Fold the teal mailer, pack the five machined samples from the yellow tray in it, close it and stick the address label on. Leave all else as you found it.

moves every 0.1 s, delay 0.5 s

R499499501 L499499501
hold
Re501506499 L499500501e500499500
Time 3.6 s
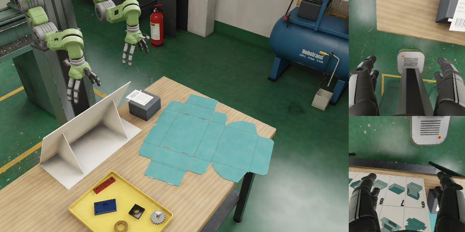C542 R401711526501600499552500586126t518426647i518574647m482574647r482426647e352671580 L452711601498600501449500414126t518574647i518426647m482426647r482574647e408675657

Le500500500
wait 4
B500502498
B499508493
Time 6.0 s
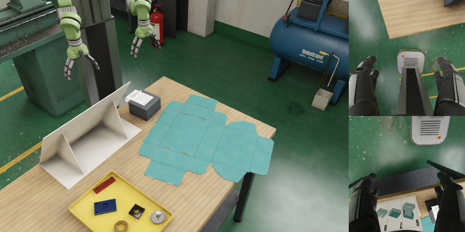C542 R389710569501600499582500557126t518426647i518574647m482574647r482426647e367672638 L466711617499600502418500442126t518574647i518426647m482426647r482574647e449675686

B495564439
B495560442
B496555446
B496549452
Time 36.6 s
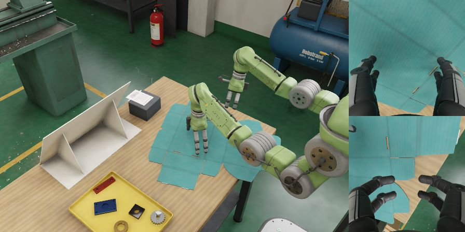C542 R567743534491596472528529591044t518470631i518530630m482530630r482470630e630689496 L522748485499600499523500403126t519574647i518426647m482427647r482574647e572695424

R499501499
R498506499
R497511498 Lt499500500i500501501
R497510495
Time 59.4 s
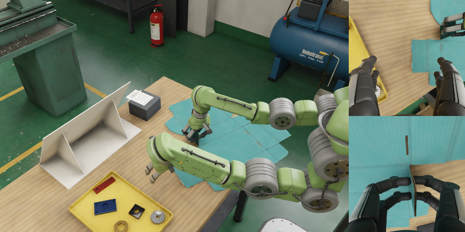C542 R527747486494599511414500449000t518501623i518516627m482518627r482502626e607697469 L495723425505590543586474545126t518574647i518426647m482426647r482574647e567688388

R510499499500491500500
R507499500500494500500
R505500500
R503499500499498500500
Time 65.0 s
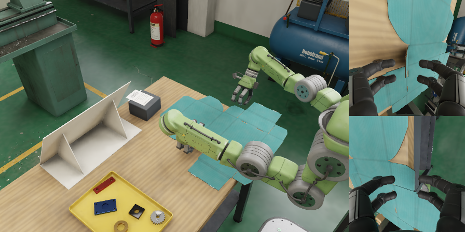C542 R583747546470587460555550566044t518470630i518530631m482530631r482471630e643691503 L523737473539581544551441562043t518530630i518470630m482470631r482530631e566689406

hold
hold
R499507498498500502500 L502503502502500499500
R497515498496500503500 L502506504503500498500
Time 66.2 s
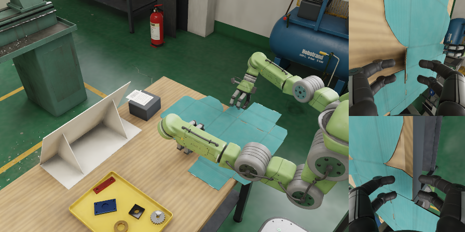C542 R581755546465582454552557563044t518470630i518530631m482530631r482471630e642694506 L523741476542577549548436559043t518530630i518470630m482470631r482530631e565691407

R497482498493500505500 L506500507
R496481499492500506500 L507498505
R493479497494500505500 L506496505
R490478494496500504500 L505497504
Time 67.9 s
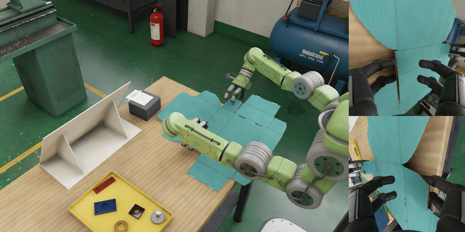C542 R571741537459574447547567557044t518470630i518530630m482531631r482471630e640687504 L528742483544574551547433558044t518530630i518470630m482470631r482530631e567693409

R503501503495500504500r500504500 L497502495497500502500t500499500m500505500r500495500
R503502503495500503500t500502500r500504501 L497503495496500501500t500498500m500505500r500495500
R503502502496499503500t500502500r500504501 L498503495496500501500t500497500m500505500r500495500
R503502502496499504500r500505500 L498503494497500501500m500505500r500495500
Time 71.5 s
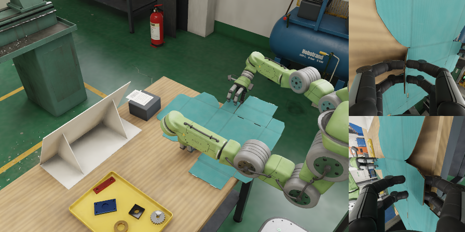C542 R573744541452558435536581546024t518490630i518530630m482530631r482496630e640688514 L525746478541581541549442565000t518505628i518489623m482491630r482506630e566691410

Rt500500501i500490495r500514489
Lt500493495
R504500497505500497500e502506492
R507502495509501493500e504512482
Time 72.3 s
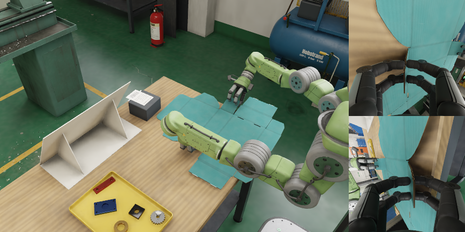C542 R573744541453560435538580547001t518500623i518517627m482517627r482502627e640689513 L525746478541581541549442565000t518505628i518489623m482491630r482505630e566691410

R497506496523499481500
R497505496523499482500r500516489 L500499498500500500500
R499504496516499488500r500516490 Le499504501
L501499498499500500500i500504497
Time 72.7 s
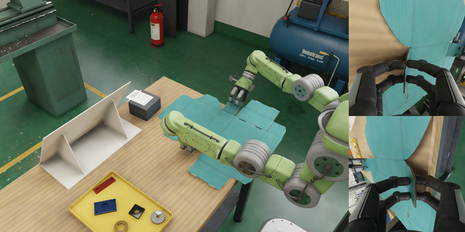C542 R575746538461576449549564559001t518500623i518517627m482517627r482501627e641692503 L526746478541581541550442564000t518506629i518489623m482491630r482505630e566691410

Rr500515492 L502499498499501500500t500493495
hold
R501501498m500487492
hold
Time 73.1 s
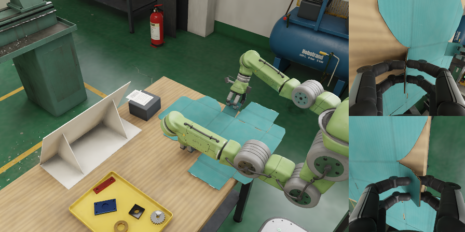C542 R575748538480594472560535572002t518500623i518518627m482519628r482500625e638693496 L526746478541581541551442564000t518505629i518489623m482491630r482506630e566691410

R500500498 Lt500493496
hold
R500500498 L501500499
hold
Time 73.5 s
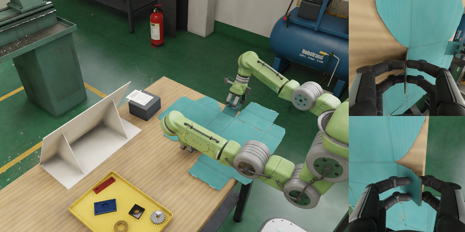C542 R575748538482595474561532573003t518500623i518518628m482519628r482501624e638694495 L526746477542582540551442564000t519505629i518489623m482491630r482506630e566692410

R500500499 Lt500494496i500505497
hold
hold
R499496496493498506500 L501499500502499500500
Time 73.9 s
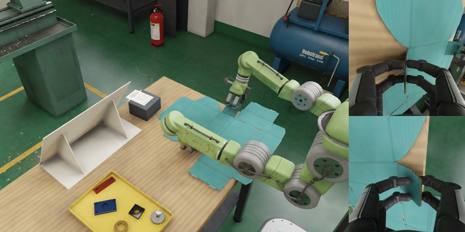C542 R574748538482595474561532573003t518500623i518518628m482519628r482501624e638694495 L526746477542582540551442564000t519505629i518489623m482491630r482506630e566692410

R498491494485496511500 L501499500503499500500
R498489493481495515500 L500498500504498500500
R497490492482496515500m500488493e503500517 L499498500504498500500i500505496e501501498
R496494488488498510500r500515491e502506507 L495498494503499500500t500494496
R494498484r500515490 L491499488502500500500
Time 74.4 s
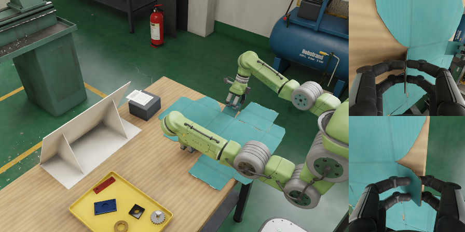C542 R574748538481595473560533573003t518500623i518518627m482519628r482501624e638693496 L526746477542581540551442564000t519505629i518489623m482491630r482506630e566693409

R491499478499500501500 L487499483501501500500
R489498475500501501500 L485500482500501500500i500504497
R489499476500501501500m500490494r500515488 L485501482500501500500
R491499480501500502500 L488501483501501501500
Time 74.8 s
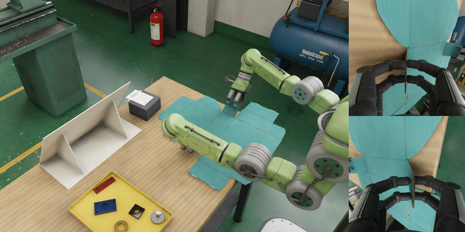C542 R572744535467580450549560564001t518500624i518517626m482517627r482501626e639692501 L526745477541579545550439562000t519505629i518490623m482491630r482506630e567693407

R498499485503499509500r500516488 L496498486507501504500
R506498490506498517500 L503495489514501508500
R511497492508497521500m500490495 L508494491518502511500
R512497494508496522500 L509494491519502512500t500494496
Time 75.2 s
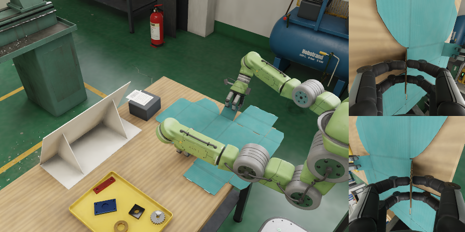C542 R569743526465579449549562561001t518499624i518517626m482516627r482501627e640694495 L520745471542579545551438560000t519505629i518490622m482491630r482506630e563692406

R511499496507494523500 L507496491521505512500
R510501498507491524500 L505499490522508511500
R510503499508490524500m500490494 L503501490522509511500
R510504499508490524500 L503501489522509512500t500495497m500523482r500480484
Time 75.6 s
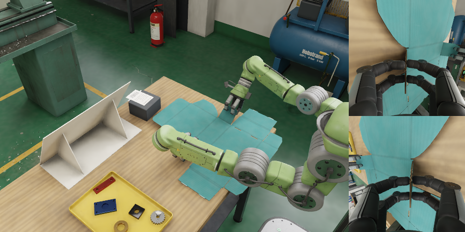C542 R567743522456576452543564564002t518499624i518517626m482516626r482501627e644698490 L518745466538576552556436553000t519505629i518490622m482491630r482506630e566694401

R510504500509487523500 L503501490520512513500i500506497
R509504500510484522500 L503502491519515513500
R508505501511484521500r500517485 L503503493518516514500
R507505501512484521500 L503504493518515515500t500496498
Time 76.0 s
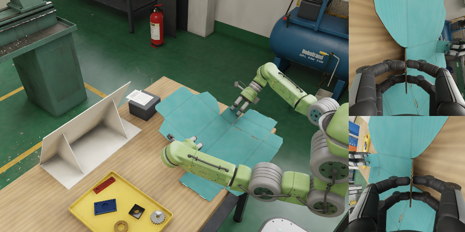C542 R572742520436562456514566574002t518499624i518518626m482516627r482501628e655707481 L520743463531563572571435527000t519504629i518489622m482492630r482506630e576703392

R505504501513484519500 L503503494516516516500t500496499r500479482
R504503501515483517500 L502503495513517517500
R504503502516483516500 L501503497512517517500i500506498
R503503502515483516500 L501502497512517517500
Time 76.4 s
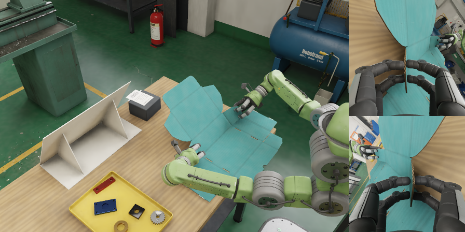C542 R575743520427546450481557580002t518500624i518518626m482515627r482500630e658711482 L521743460534546582584445496000t519504628i518488622m482492631r482507631e576708390

R503503502515484515500 L501502497510516517500t500495498r500479482
R503502501516484513500i500492498 L502501496508515518500
R503501500517485512500 L503500496507515518500i500505499
R502500500517485511500 L503500496507515517500
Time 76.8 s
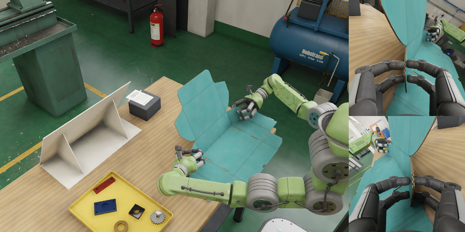C542 R577744520428536441451534580001t518499624i518516625m482515627r482499630e655713488 L522743459543536583589469467000t519505629i518488621m482492631r482507631e570709390

R503500500516485510500i500492497 L503499496506516517500r500479481
R504500500516484510500 L504500495504516517500m500523481
R504500499516484510500 L504499495504516517500
R505499499515484509500 L503499495504516516500
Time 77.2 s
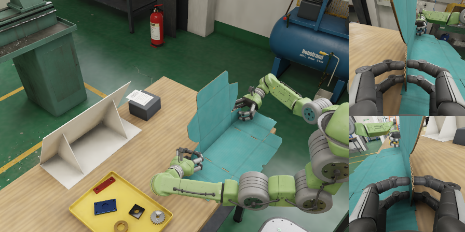C542 R577746521435534432429506571000t518499624i518516625m482515626r482500630e652712494 L522744458552534578584497446000t519505629i518489621m482492631r482506631e565708391

R504498500517483507500 L503499496503517518500
R502498501520483506500 L503498497501517520500
R501498502521482506500e489487503 L503498497500518521500e498484510
R502498501520481506500i500493498 L503498497500519520500
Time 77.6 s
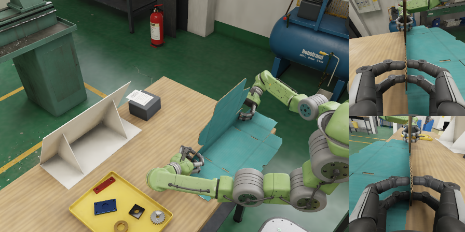C542 R578746520445540427417481552000t518499624i518515624m482515626r482500630e649710498 L524744457560540570568521430000t519505629i518489622m482492631r482506630e561706394

R502498500520483506500 L503498498501517521500
R502498500521485507500t500501499r500517485 L503499499501514522500t500495498i500503499
R501497499521486508500i500492497 L504497499501513522500
R501497499521486507500 L505497499501514521500
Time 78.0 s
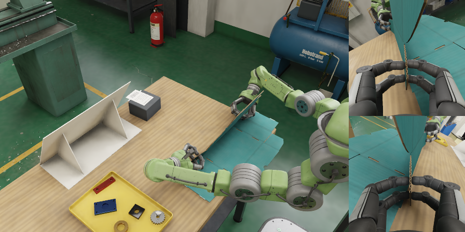C542 R579746519457552426411463525000t518499624i518515624m482515627r482500630e645706500 L526743456563551558542540418000t519505629i518490622m482491631r482506630e560702397

R501496497520488507500m500491495 L506497499501512521500
R501496496519491507500 L506498499502509520500
R502496495518492507500i500491496 L507498498502508519500
R502497494519491507500 L507499498502508519500
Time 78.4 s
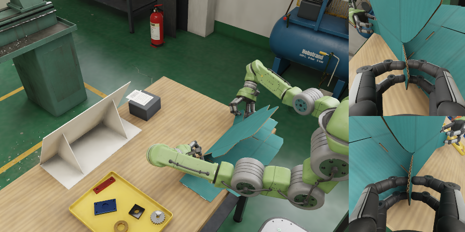C542 R580746519469568434413452492001t518499624i518516625m482515626r482500630e643706497 L528743456558567546509550414000t519505629i518490622m482490631r482505630e564702399

R503498492521492510500 L509501498504507522500
R505501491521493512500 L511503496506506523500r500479481
R505502493515495509500r500518484 L510504495505504516500t500498500i500507498
Rr500518483 Lt500500501i500509497m500524481r500478480
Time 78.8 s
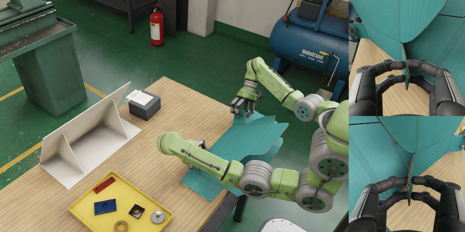C542 R580745518470581449421449466002t518499624i518516625m482515626r482500629e645711490 L530742456544580541481553417000t519505630i518490622m482491631r482506630e572707398

hold
hold
hold
Lt500499500
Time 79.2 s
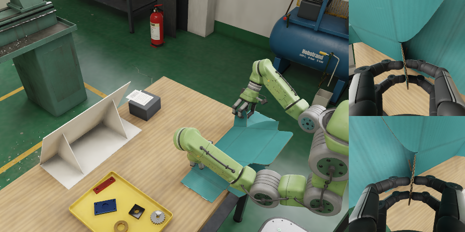C542 R580744515463587468432451445004t518500623i518520625m482515626r482499630e650719482 L534742456523587543458549424001t519502628i518485623m482491630r482507631e582717395

R501502500
hold
hold
hold
